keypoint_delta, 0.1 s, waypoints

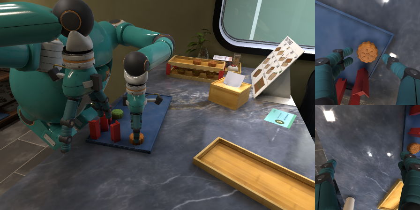R -151 285 431, 0 100 0, 33 0 94, 126, tips 0 -75 146, 12 74 147, -12 74 147. L -55 423 620, 0 100 0, 9 0 -100, 60, tips 0 39 145, 12 -38 147, -12 -38 146. Base. Camera 472, 2 46 89, 100 -4 0

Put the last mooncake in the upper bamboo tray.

R501500499 L500520500500500496500500504t500500500i500500500m500500500 B500499500
